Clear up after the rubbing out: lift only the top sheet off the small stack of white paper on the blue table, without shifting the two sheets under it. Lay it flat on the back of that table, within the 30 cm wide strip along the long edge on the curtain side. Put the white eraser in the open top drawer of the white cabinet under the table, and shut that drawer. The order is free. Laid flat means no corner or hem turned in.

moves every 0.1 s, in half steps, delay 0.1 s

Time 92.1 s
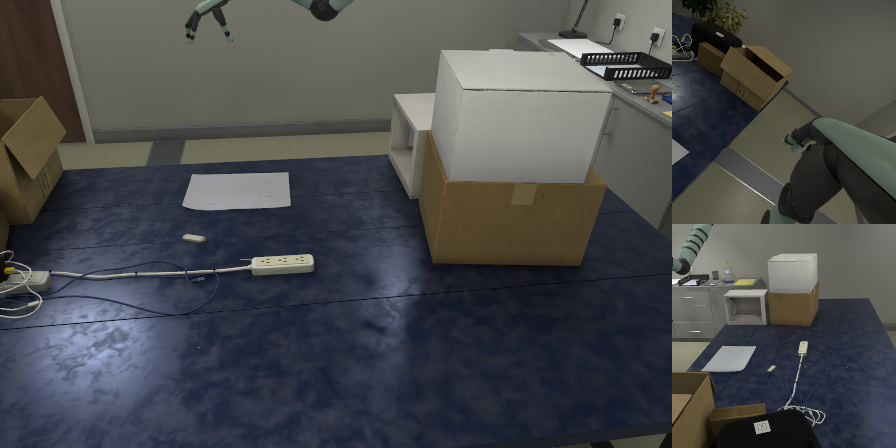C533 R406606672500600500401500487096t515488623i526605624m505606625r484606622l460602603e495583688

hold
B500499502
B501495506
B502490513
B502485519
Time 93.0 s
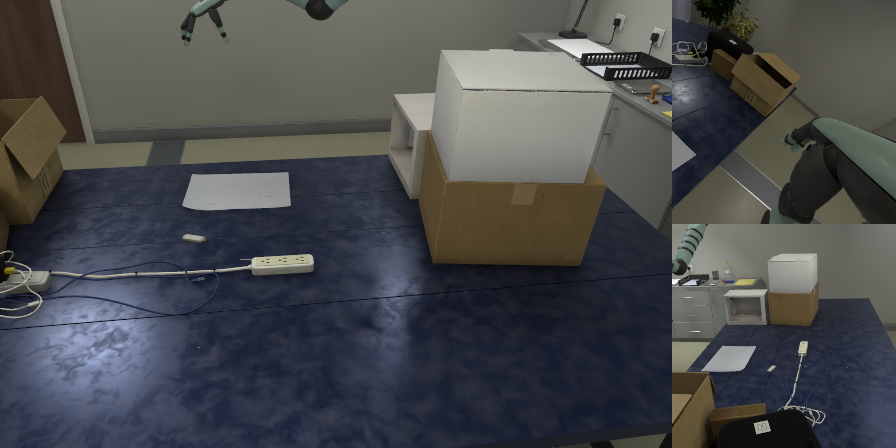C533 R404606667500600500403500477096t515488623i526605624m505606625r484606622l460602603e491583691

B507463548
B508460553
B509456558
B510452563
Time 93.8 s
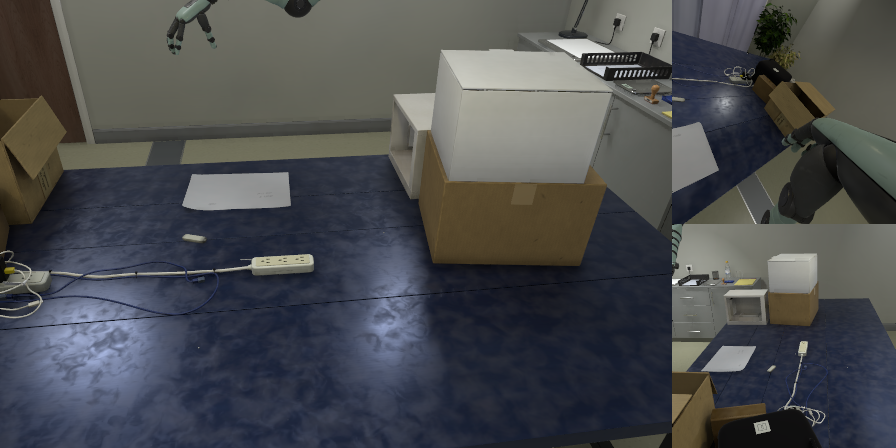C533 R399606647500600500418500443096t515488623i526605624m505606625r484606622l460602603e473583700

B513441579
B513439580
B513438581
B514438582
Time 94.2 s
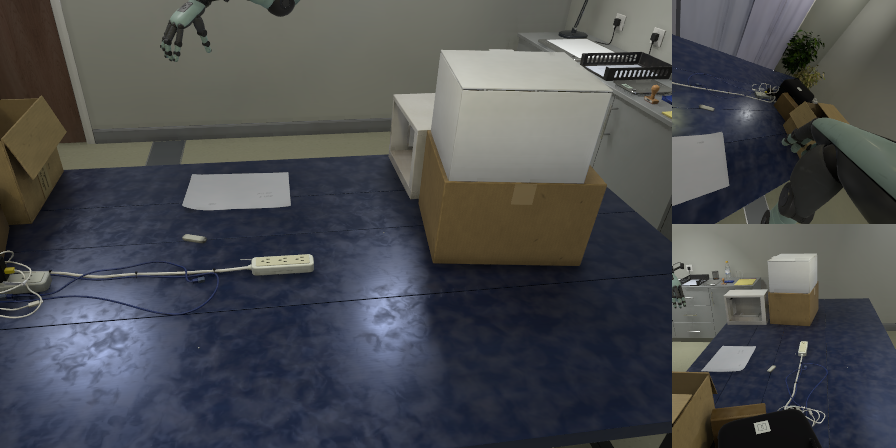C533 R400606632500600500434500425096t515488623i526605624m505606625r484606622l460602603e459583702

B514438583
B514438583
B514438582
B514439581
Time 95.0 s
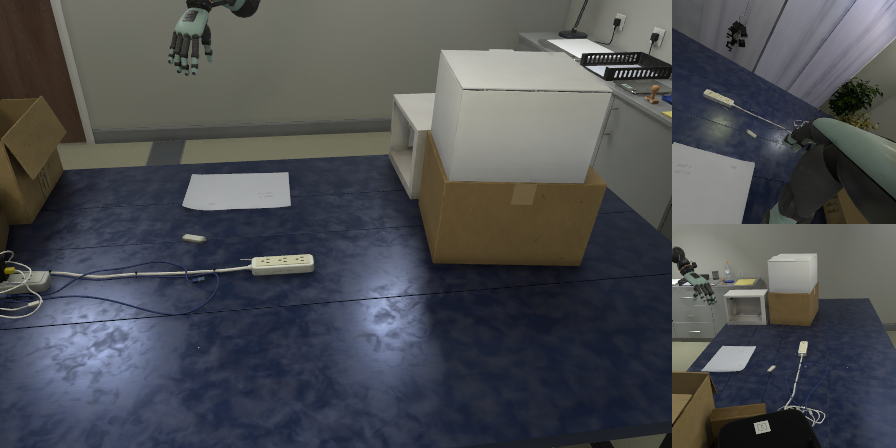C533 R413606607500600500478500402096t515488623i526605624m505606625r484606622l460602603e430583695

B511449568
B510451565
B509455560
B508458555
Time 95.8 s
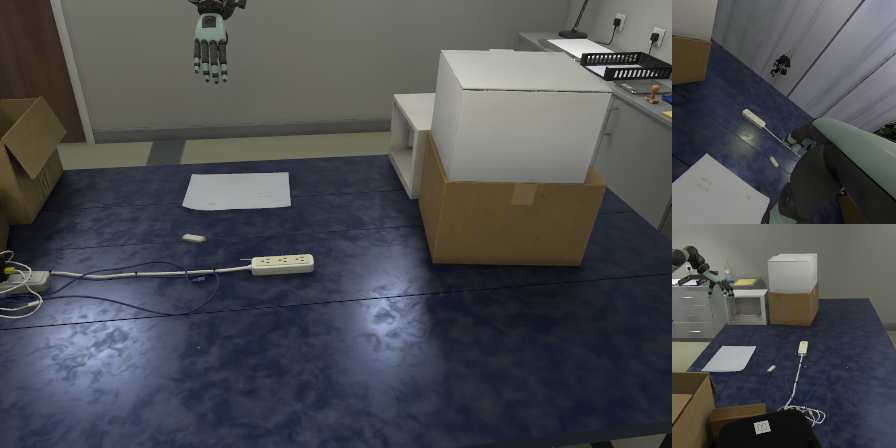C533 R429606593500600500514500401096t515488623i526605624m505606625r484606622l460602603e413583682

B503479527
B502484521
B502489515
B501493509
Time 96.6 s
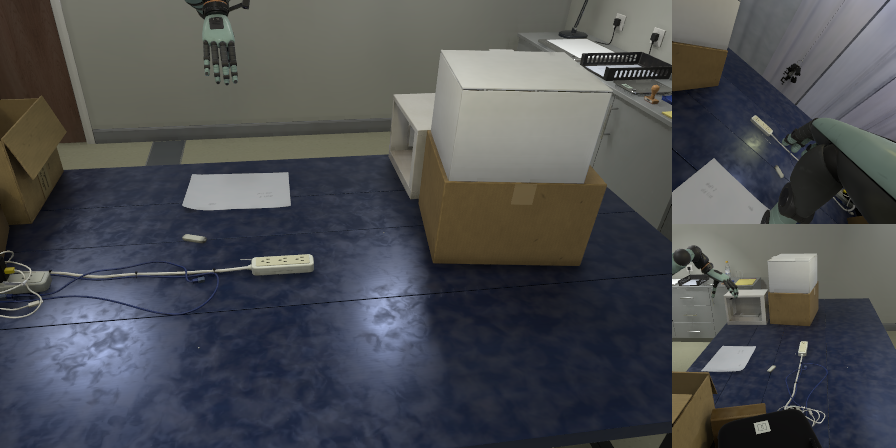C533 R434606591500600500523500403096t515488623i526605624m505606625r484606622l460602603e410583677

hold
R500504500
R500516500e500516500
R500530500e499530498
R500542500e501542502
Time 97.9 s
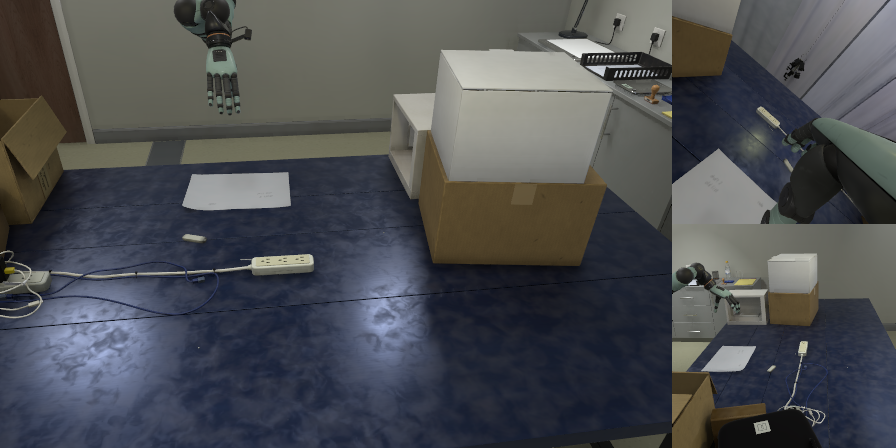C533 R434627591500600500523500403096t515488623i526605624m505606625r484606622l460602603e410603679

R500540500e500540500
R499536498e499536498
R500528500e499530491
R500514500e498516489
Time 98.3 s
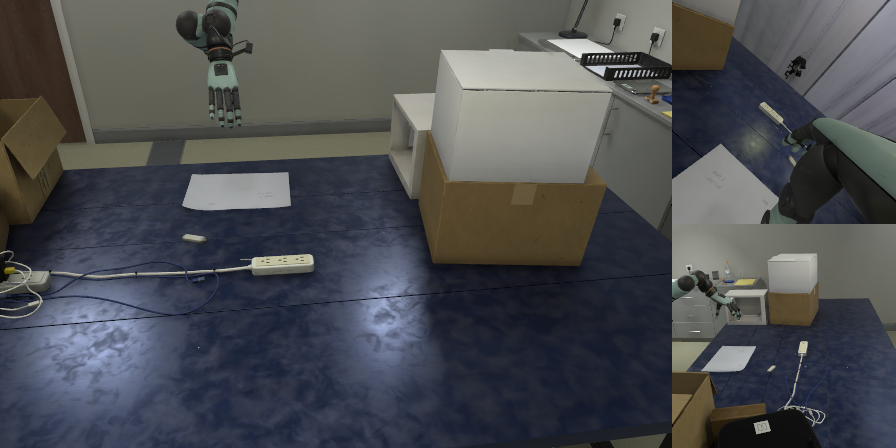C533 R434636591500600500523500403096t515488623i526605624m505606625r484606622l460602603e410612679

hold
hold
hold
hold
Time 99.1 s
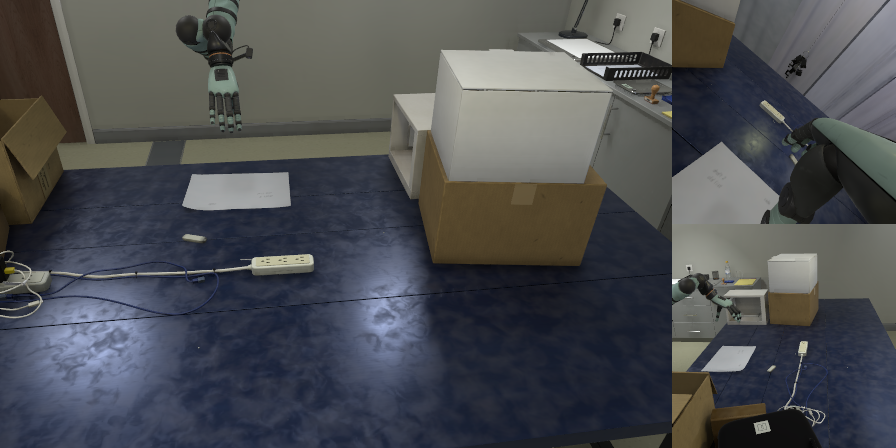C533 R433639591500600500523500403096t515488623i526605624m505606625r484606622l460602603e410615679

R502540503
R500538504498504501500
R499538505
R499540505500504500500
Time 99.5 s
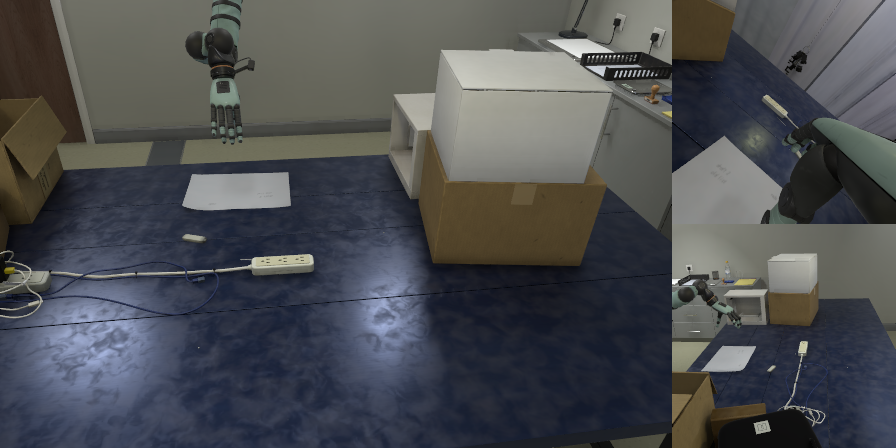C533 R434648592500600500520500402096t515488623i526605624m505606625r484606622l460602603e412624687

R498540504
R499538503497502499500
R499538505497504499500
R499538505498504501500
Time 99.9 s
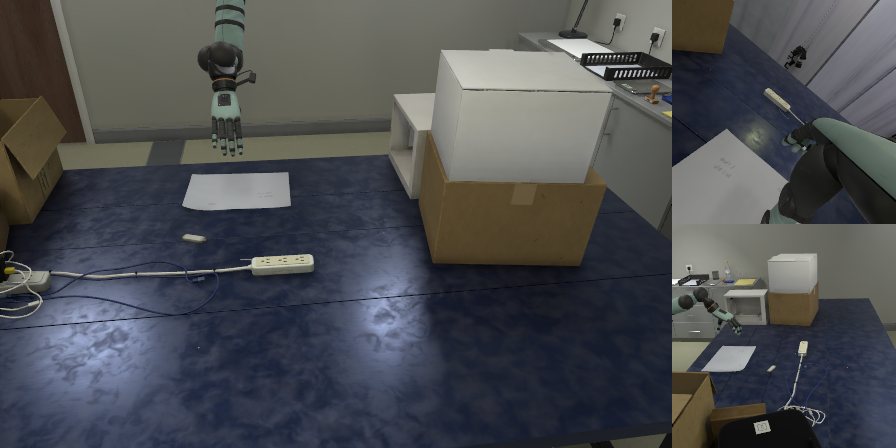C533 R433657592501600500518500402096t515488623i526605624m505606625r484606622l460602603e415629694

R498538504
R498540504498504501500
R500540504
R502540503500502500500
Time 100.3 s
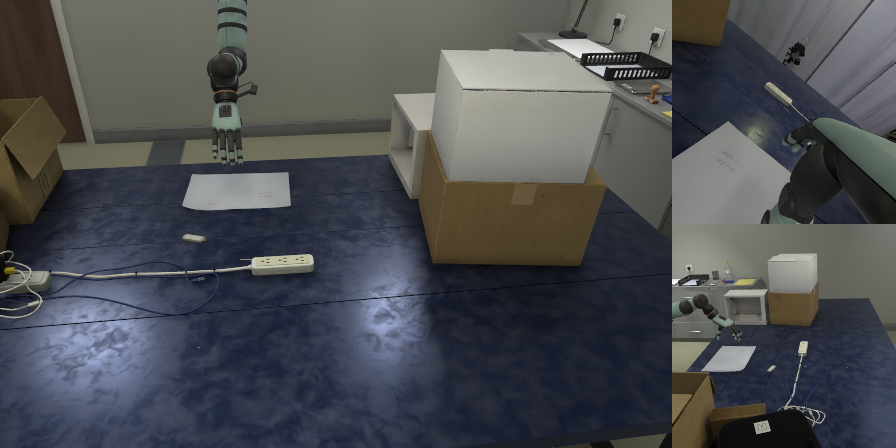C533 R433665593500600499515499401096t515488623i526605624m505606625r484606622l460602603e418632700

R499538503500504500500
R499540503
R500540504500502500500
R499540503500504500500
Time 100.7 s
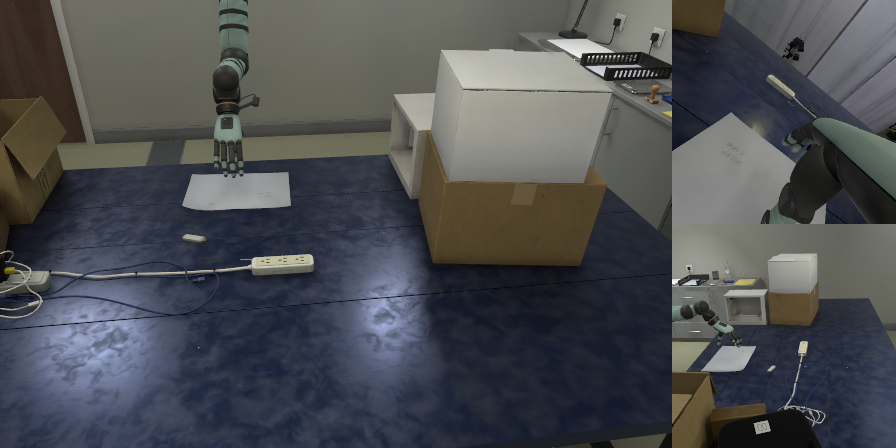C533 R433674594501600500513500401096t515488623i526605624m505606625r484606622l460602603e419634702

R499538503
R500540504498502501500
R499540503498504501500
R500538504
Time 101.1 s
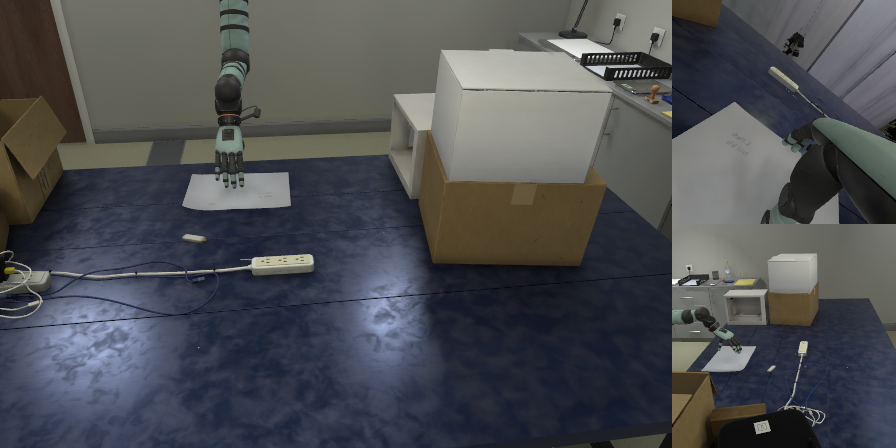C533 R433684595500600499511499401096t515488623i526605624m505606625r484606622l460602603e419635704

R499534503500502500500
R498526501
R500514500
R500512500
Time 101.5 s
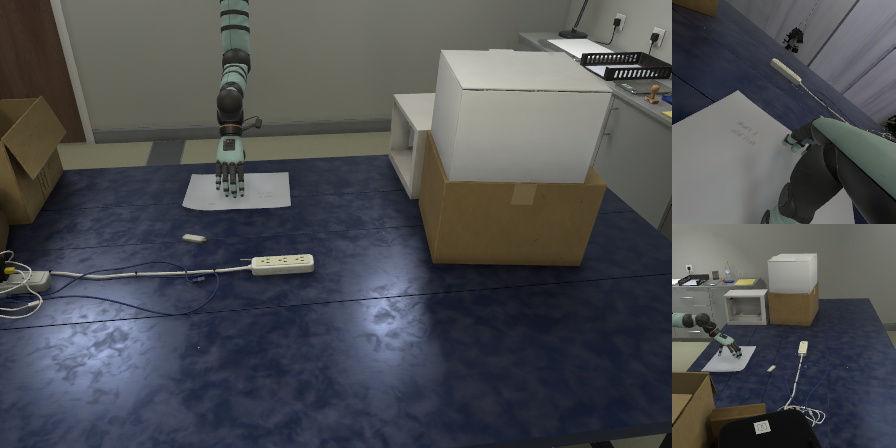C533 R433691595500600499509499400096t515488623i526605624m505606625r484606622l460602603e420635705

R500512500
R500508500
hold
hold
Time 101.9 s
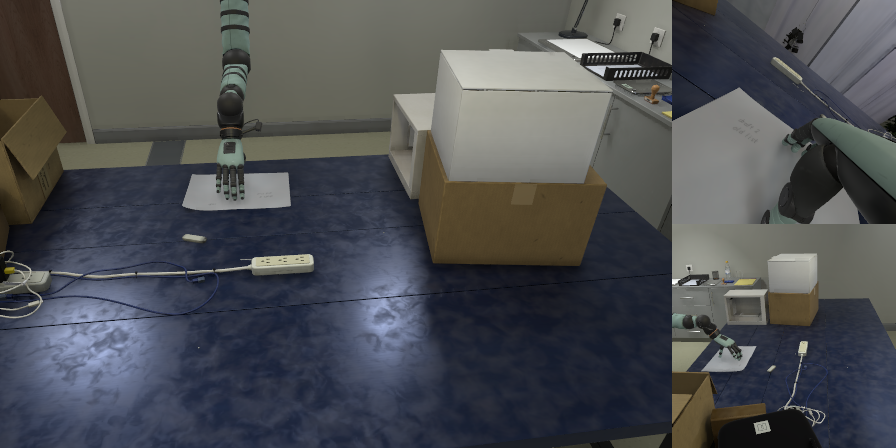C533 R433692595500600499509499400096t515488623i526605624m505606625r484606622l460602603e420635705

R501504502
Rt500501500i500499500m500498500r500498500l500499501
R500504504t500503501r500495500l501497502
R500504507503500501500t500508502i500496501m500497500r501493500l501495502
R500504507t500514503i499492502m500492501r501492500l501494503
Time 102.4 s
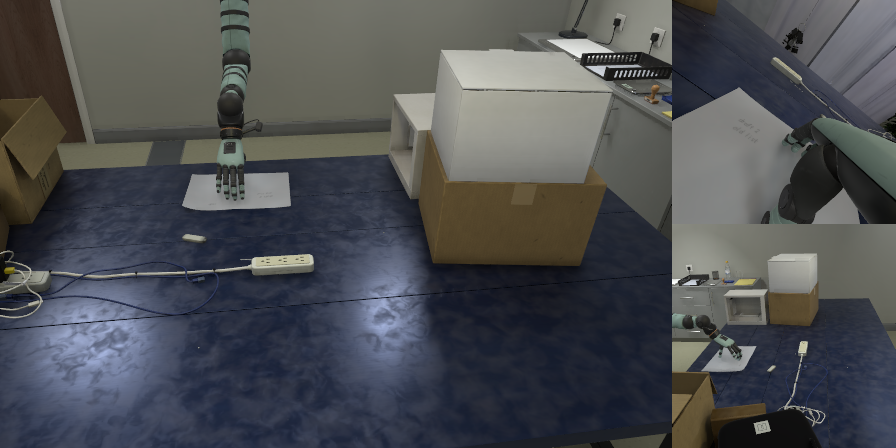C533 R433692595500600499509498400096t515488623i526604625m505606625r484604622l461601604e420635705

R500504507t500513503
R500504507
R499506510t500508502i500497501r500498500l500499500
Rm500496500
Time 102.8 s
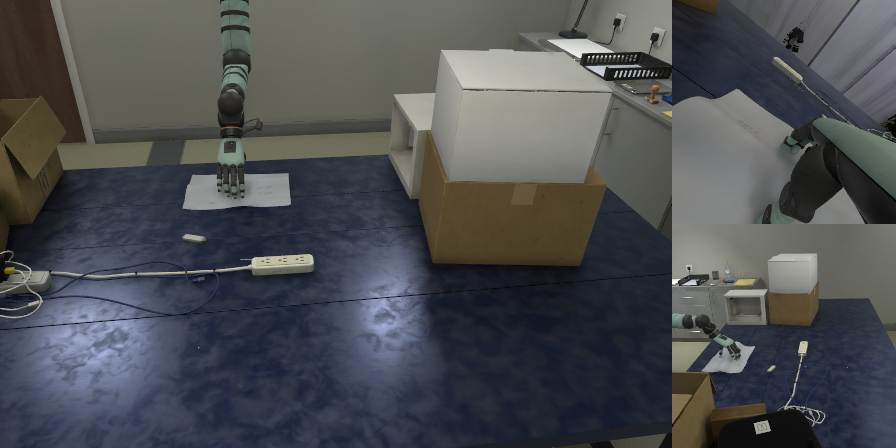C533 R433692596500600499509499400086t515497626i525597626m505601625r485596622l462595607e420636706

hold
hold
hold
R499508510
R499508514
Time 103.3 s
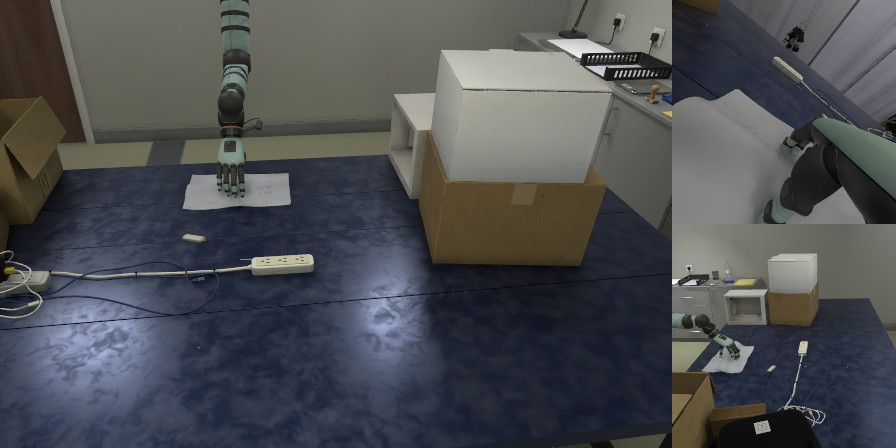C533 R433692597500600500509500400083t514499626i525597627m505598625r485595622l462594607e420636706

R498508517500498500500
R499508514t501502500
R500508512500498500500
R500510512
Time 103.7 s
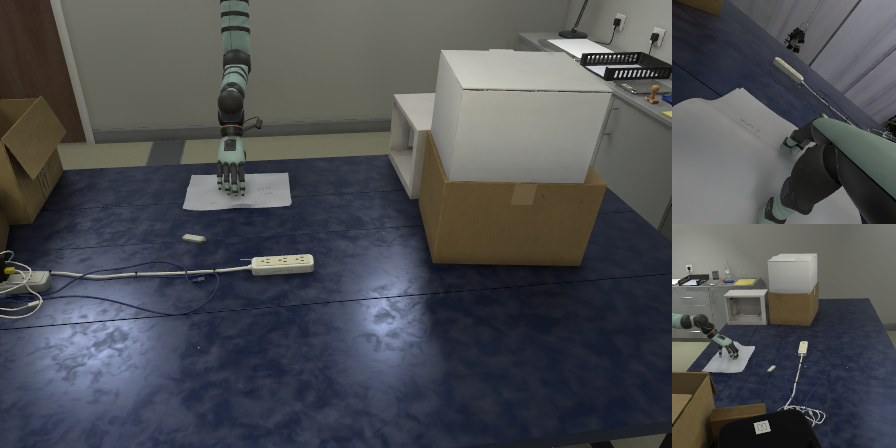C533 R433692599500600500510500400077t514504627i525596627m505597625r485595622l462594607e419637708

Rt501500500i500498500r500499500
Rm500499500
Rl500499501
hold
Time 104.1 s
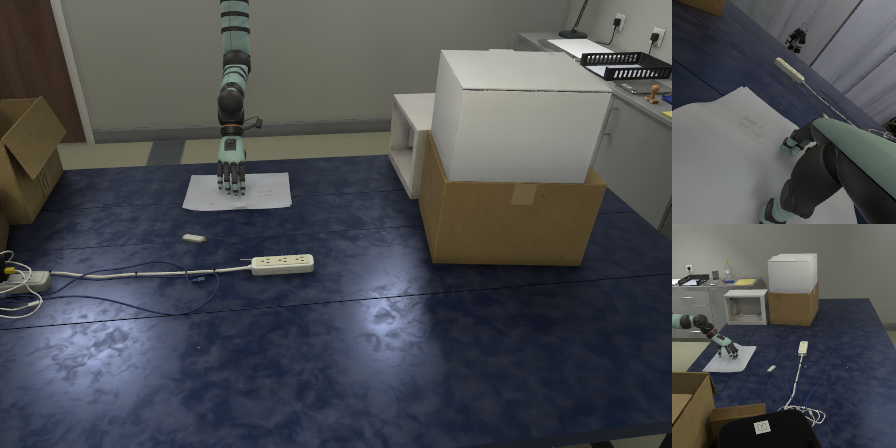C533 R433692599500600500510500401075t514506627i525594627m505597625r485594622l462594607e419637709

Rt501500499
Rr500499500
R500508507m500499500
R499508510t501501500i500498500m500498500r500498500l500499500
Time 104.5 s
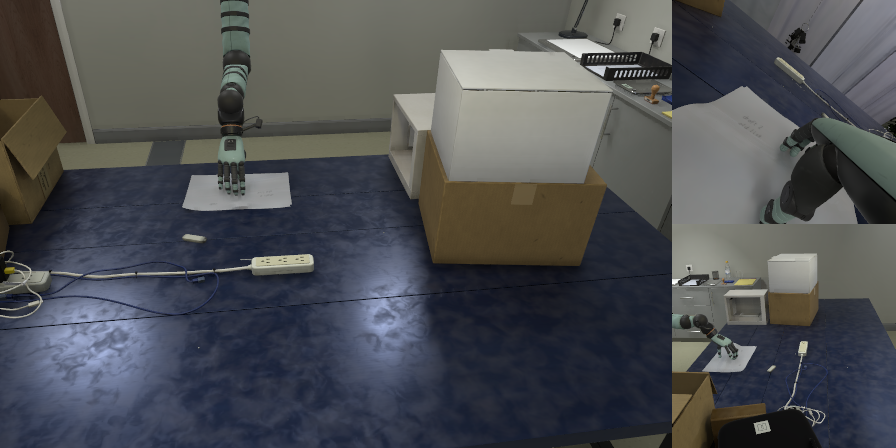C533 R433692599500600500510500401075t514506626i525595627m505596625r485594622l462593608e419637709

R499508510t501502500i500497499m500497500r500498500l500498501
R500508512i500497499r500498500
R500508512t501501500i500498500m500498500r500498500l500498501
Rt501502500i500497500m500497500r500497500l501497501
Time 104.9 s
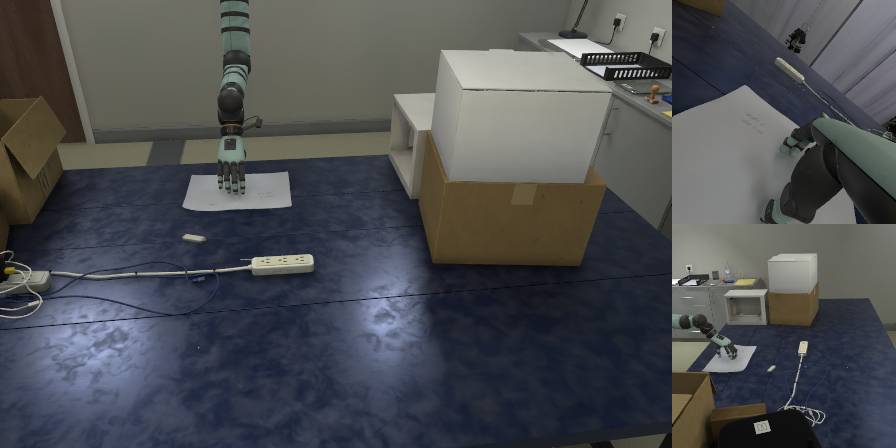C533 R432692600500600500510500401069t515508626i525592626m505594625r485592622l463591608e419637710

Rt501502499i500497500m500497500r500496500
hold
Rt500502500i500498500m500497500r500497500l500498500
Rt500502500i500497500m500496500r500496500l501496500
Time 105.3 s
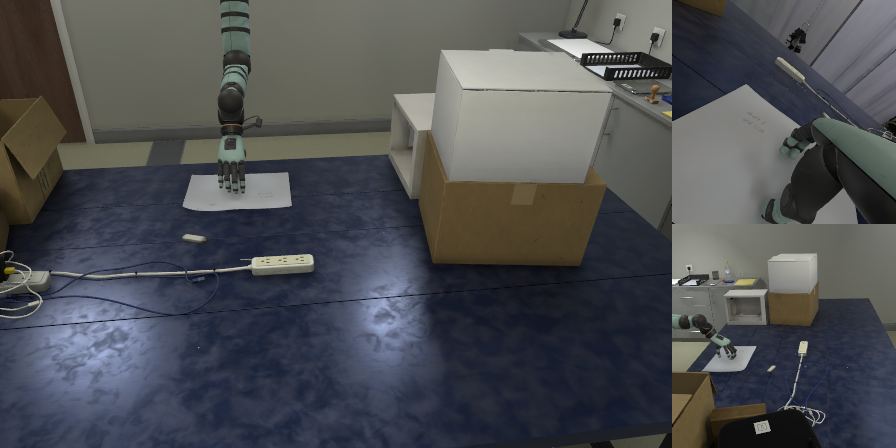C533 R432692601500600500510500401065t515510625i524589626m505591625r486588622l463588609e419638710

Rt500501500r500496500l501496500
Rt501505500i500496500m500496500
Rr500498500l500498500
R499508505500502500500t501507500i500496500m500496500r500498500
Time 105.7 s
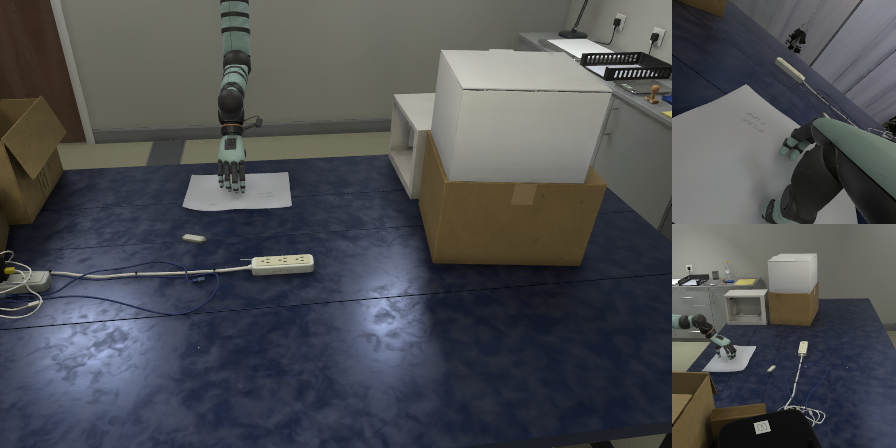C533 R432692601500600500510500401062t514510625i524587626m505588625r486584622l464584609e419638710

R500508507t501507499i500496499r500497500l500498500
R499508510t501507499i500496499m500497500
R499508510t501508499i500495500m500496500r500496500l501497500
Rt501503500i500497500m500495500r500495500l501496500
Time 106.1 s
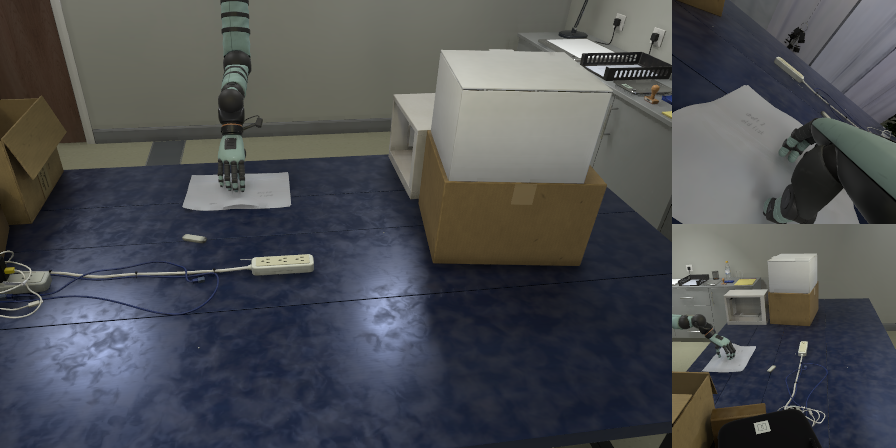C533 R432692602500600500510500400055t515513624i524583625m505585625r486581622l465582609e419638711

Rt501500500i500499500l501495500
Rm500496500r500496500
Rt500499500
Rl500499500
Rt500503500i500498500m500497500
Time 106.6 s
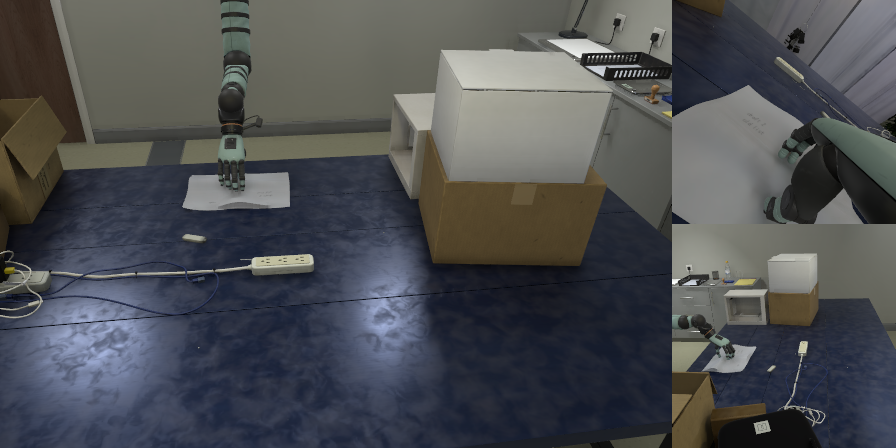C533 R432692602500600499510499400052t515514624i524580625m505582625r487575622l466576609e419638712

Rt501508500i500496500m500496500
R499508503t501510499i500495499m500495499l500499500
R500508504t501510499i500495500m500495500r500499500
R499508505t501510499i500496500m500495500r500498500l501498500
R499506505500502500500t501509499i500496500m500495500r500497500l501497500
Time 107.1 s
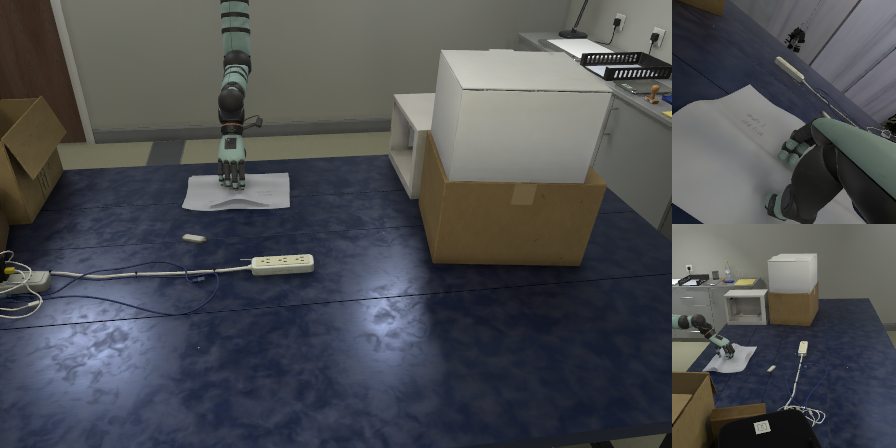C533 R432692602500600499510499400043t515519624i523576625m505579625r487575622l466575609e419638711

R500506507t500503500i500498500m500496500r500496500l501496500
Rm500496500r500496500l501496500
Rt500499501r500497500
Rr500498500
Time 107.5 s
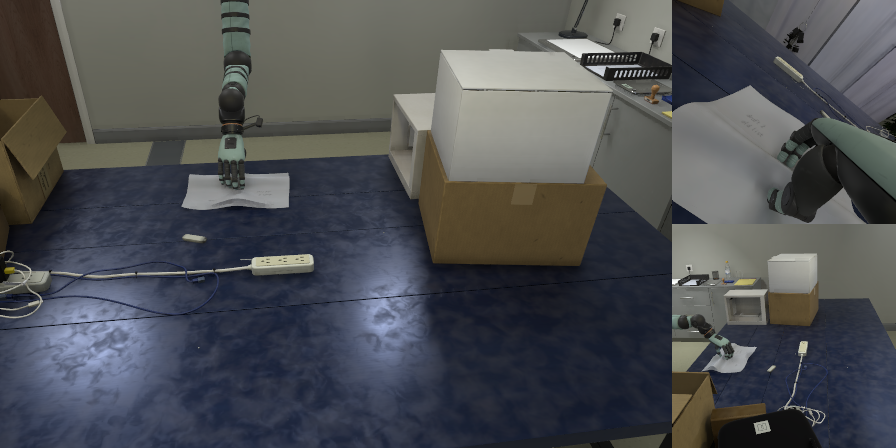C533 R432692602500600499509499400036t515523624i523573625m505576625r487570622l467571609e419638712

Rt500497500r500498500l500498500
Rt500498500m500497500
Ri500499500
Rr500499500
hold
Rt500503500i500499500
R499504505t500508499i500497499m500496499
R499500505t500510498i500495499
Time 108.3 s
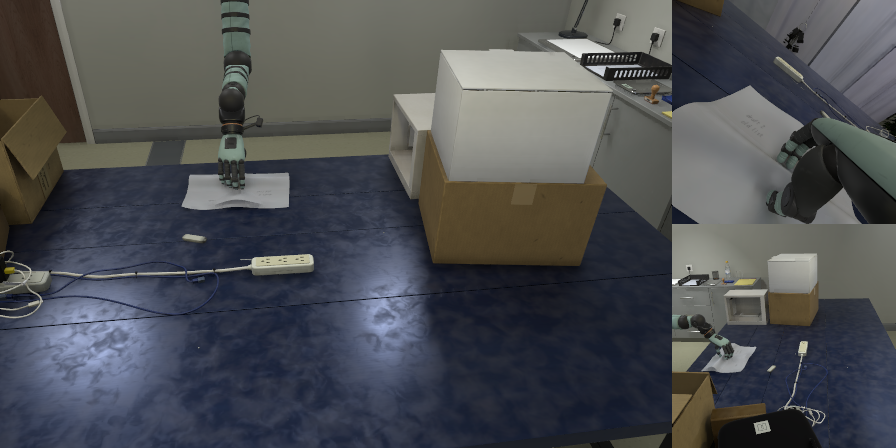C533 R432692602500600499509499400037t515521624i523573625m505574625r487567622l467568609e419638712

R499494503m500496499l500499500
R500486500t501506499i500496500m500497500r500499500l500498500
R499478498t501504500m500497500r500498500
R498474501i500498500l500498500
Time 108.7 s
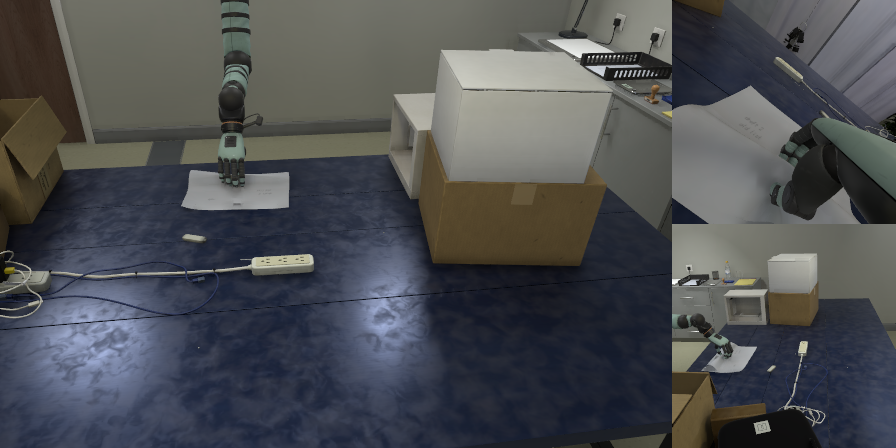C533 R432690603500600499509499400024t515530622i522568624m505570625r487567622l468568609e419639712

R500468500t500503500i500497500m500497500r500497500l501497500
R500464500t500503500i500497500r500497500
R500456500t500503500i500497500m500497500r500497500l501497500
R501452497497500499500t500503500i500497500m500497500r500497500
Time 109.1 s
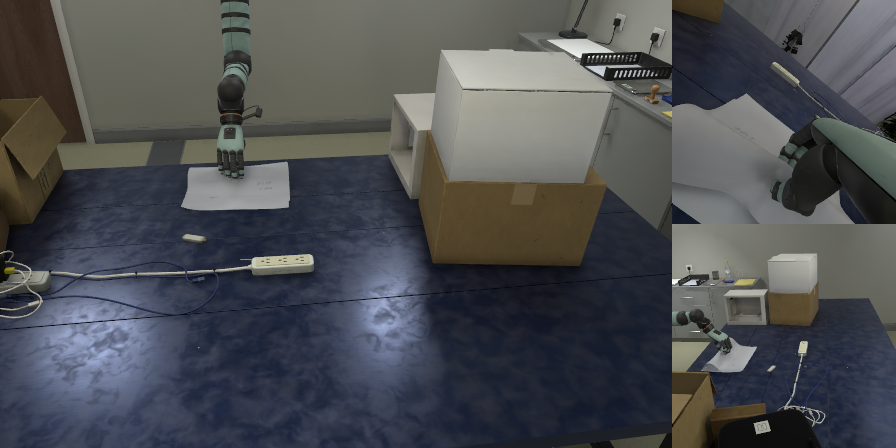C533 R432684603500600499509499400017t516534623i522565625m505566625r488564622l468565609e419638712

R502454492492498498500t500503499i500497499r500497500l501497500
R502454487485498497500t500503499i500497499m500497499r500497500
R500452484481498499500t500501500i500498500m500498500l501498500
R503452485480496498500
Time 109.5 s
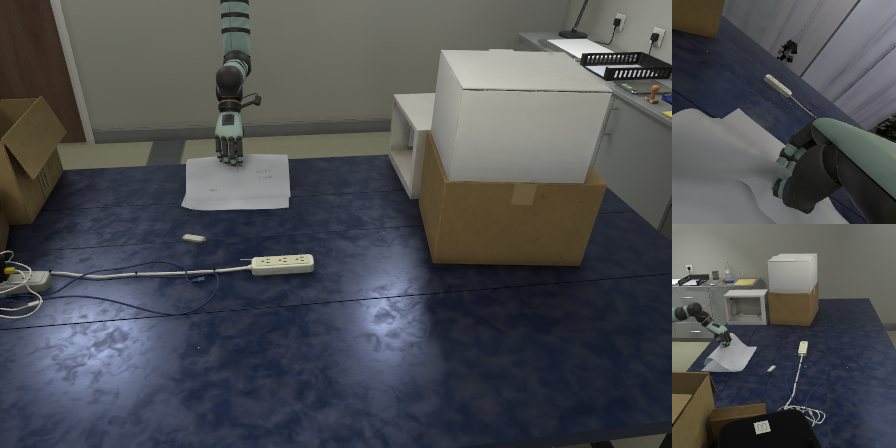C533 R432673601501600493509493401010t516537622i522561624m505563625r488561622l469561609e419639713

R503450482480496498500t500498501i500500501r500499500l500499500
R502450483480498498500r500498500l500498500
R503450482480498498500t499498501
R503456485482498497500t499498501r500498500
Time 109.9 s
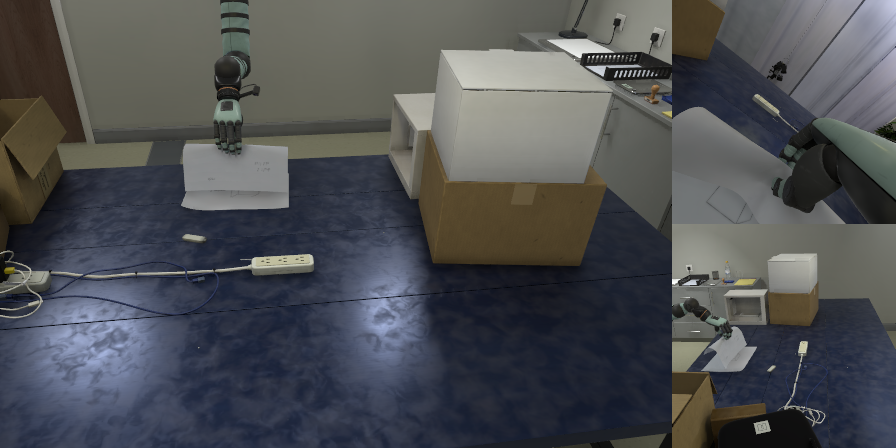C533 R433662597503597478512477403010t516536623i522561625m505562625r488559622l469560609e418639714

R502464487485498497500l500499500
R499476491490498499500t500499500
R500488496t500499500r500499500l500499500
R501496497497500499500i500501500
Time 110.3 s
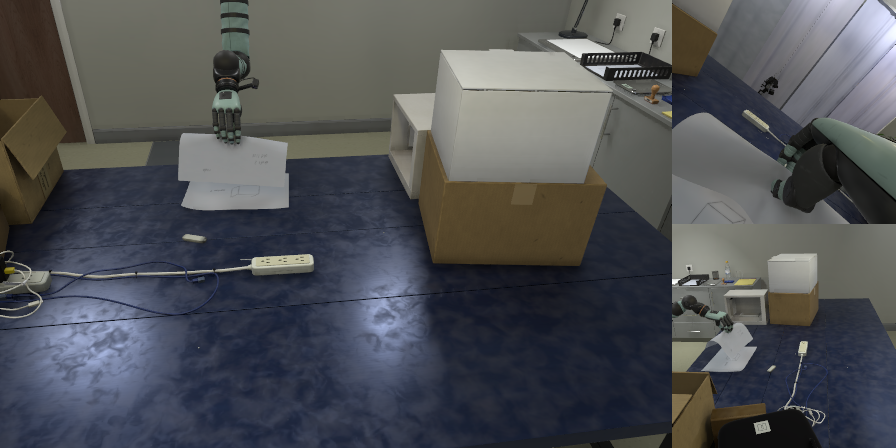C533 R433653594505594467513467407013t515534624i522561625m505562625r488557622l470558609e418639714

hold
hold
hold
Rt500499500
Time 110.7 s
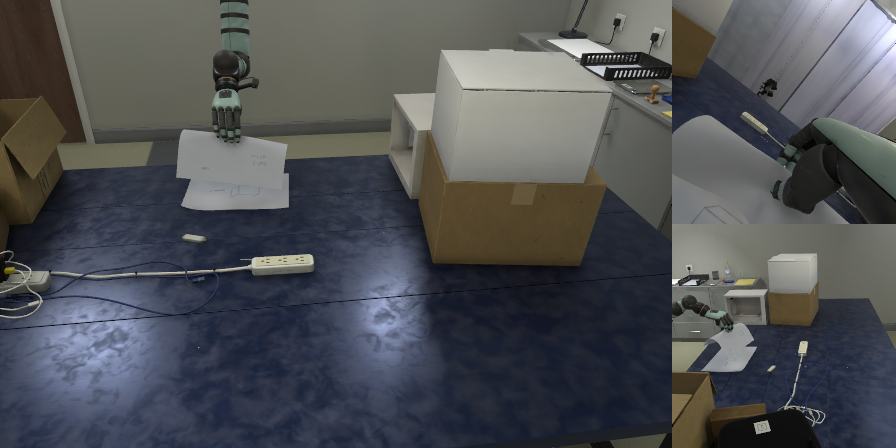C533 R433653593505594466513466407014t515533624i522562625m505562625r488557622l470558609e418639714

hold
hold
hold
hold
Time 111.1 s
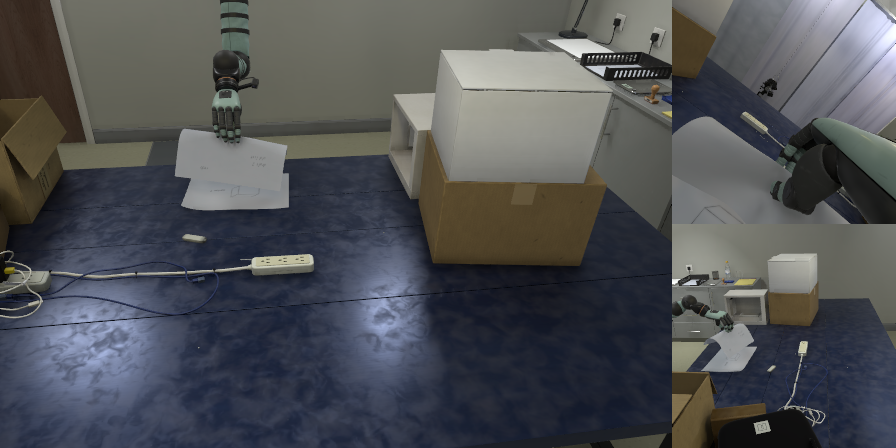C533 R433653593505594466513466407015t515532624i522562625m505562625r488556622l470558609e418639714

Rt500497501i500502501m500502501r499508500l499507500
Rr499506500l498508500
Ri500502500r499507500l499505500
Rt500499500m500501500l499503500
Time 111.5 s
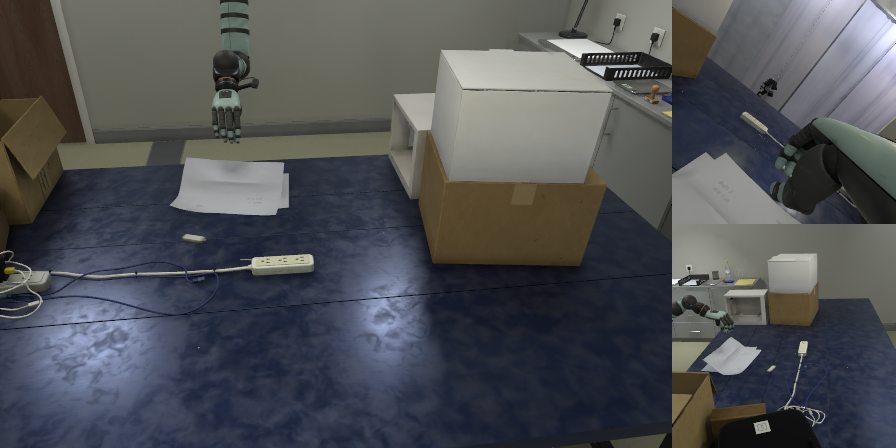C533 R433653593505594466513466407018t515530624i522564626m505563625r488562622l469563609e418639714

Rl500501500
hold
hold
hold
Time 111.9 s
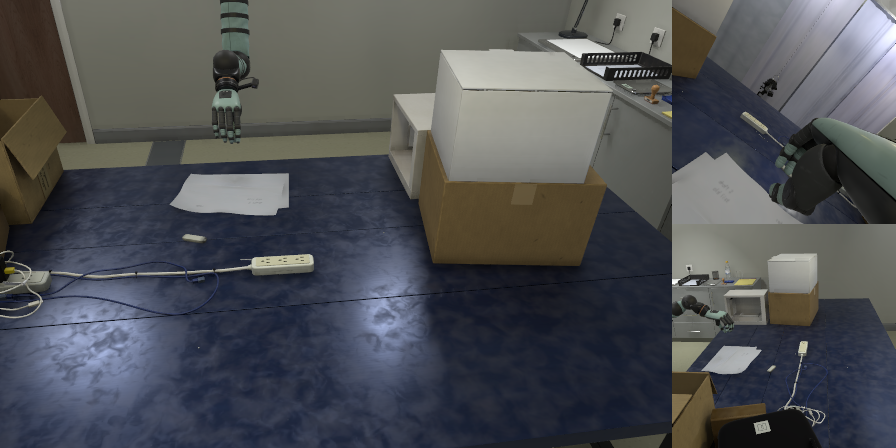C533 R433653593505594466513466407020t515529624i522564625m505564625r488565622l468566609e418639714

R499508498503502501500t500499500i500501500m500501500r500501500l500501500
R496518498505504501500t500498500m500502500r500502500
R496522498505504501500t500495500i500505500m500505500r500505500l499505500
R496522498506502499500t500499500i500501500m500501500r500501500l500501500
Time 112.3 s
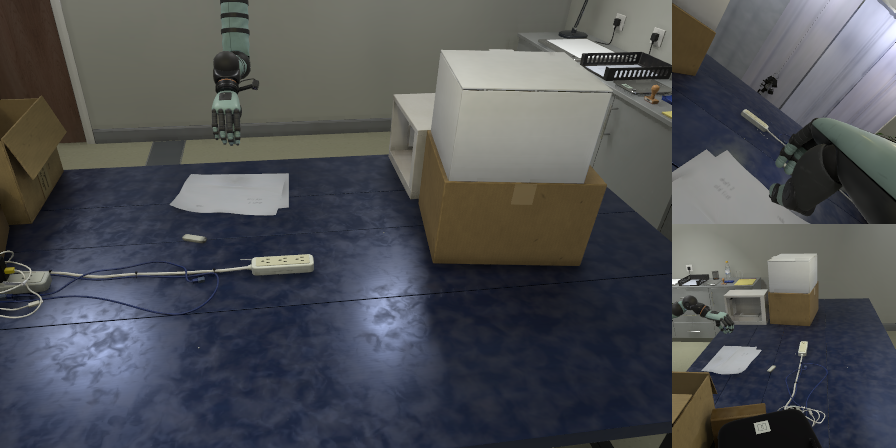C533 R433655593504595468511468406021t515528624i522565625m505565625r488566622l468566609e418639713

R496522498506502499500t500496500i500504500m500504500r500503500l499504500
R495522496505504501500t500499500i500501500m500501500r500501500l500501500
R498522497505504501500t500495500i500505500m500505500r500505500l499504500
R498522497507504500500t500499500i500501500m500501500r500501500l500501500
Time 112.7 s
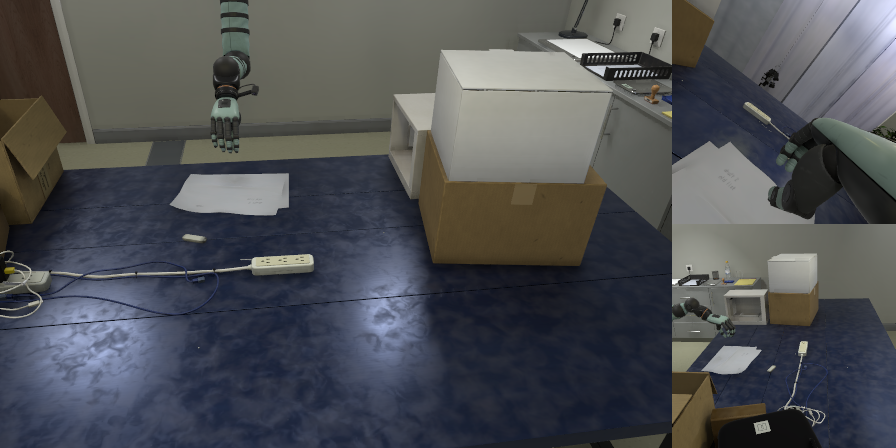C533 R432660592503596472509472404029t515525624i522569625m505569625r487569622l467570610e418639712

R495522496507504500500t500496500i500504500m500504500r500504500l499504500
R495522496507504500500t500499500i500501500m500501500r500501500l500501500
R498522497504504500500t500495500i500504500m500504500r500504500l499504500
R498522497504504500500t500499500i500501500m500501500r500501500l500501500
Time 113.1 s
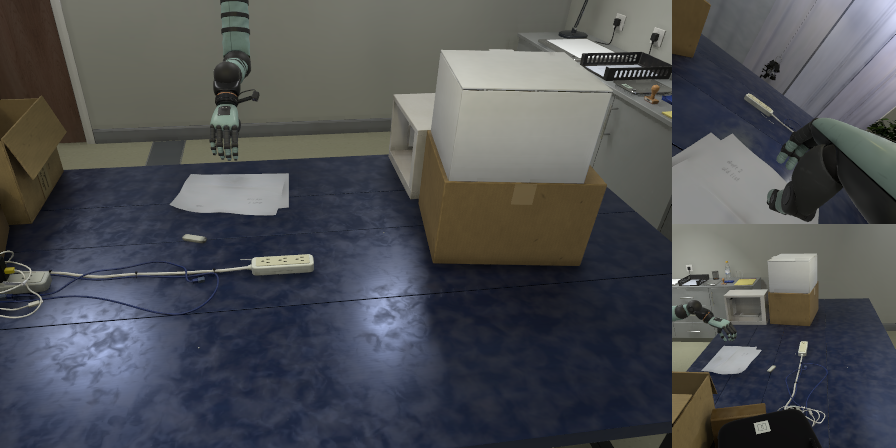C533 R431666592502597478506478403035t515522624i523572625m505572625r487573622l466573610e419638710

R496522498507502500500t500496500i500504500m500504500r500504500l499504500
R495522496507502500500t500499500i500501500m500501500r500501500l500501500
R495522496505504501500t500496500i500504500m500504500r500504500l499504500
R496522498505504501500t500499500i500501500m500501500r500501500l500501500
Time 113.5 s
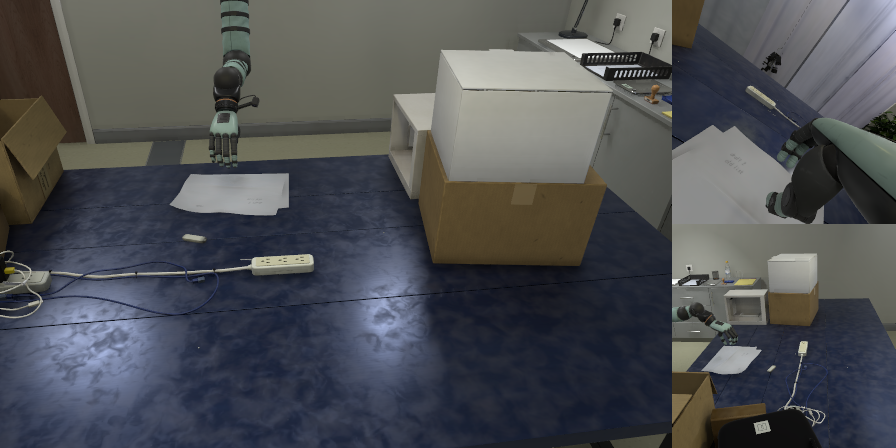C533 R431670591502598482504482402041t515519624i523575625m505575626r487576622l466576610e419637709

R498522497506504499500t500496500i500504500m500504500r500504500l499504500
R495522496506504499500t500499500i500501500m500501500r500501500l500501500
R495522496505504501500t500496500i500504500m500504500r500504500l499504500
R496522498505504501500t500499500i500501500m500501500r500501500l500501500
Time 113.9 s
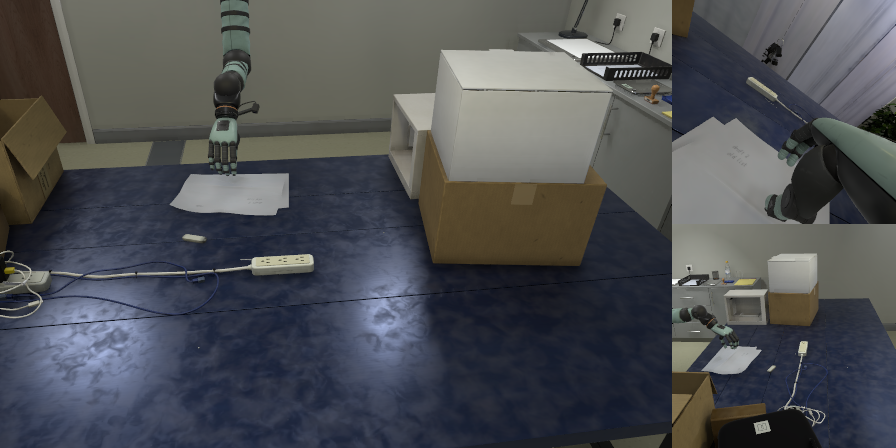C533 R430675590502599486501486401047t515516624i523578625m505579626r486578622l465579610e420636707

R498522497507504500500t500496500i500504500m500504500r500504500l499504500
R496522498507504500500t500499500i500501500m500501500r500501500l500500499
R497522495505504501500t500495500i500504500m500504500r500504500l499503500
R496524498505502501500t501499500i500501500m500501500r500501500l500501500
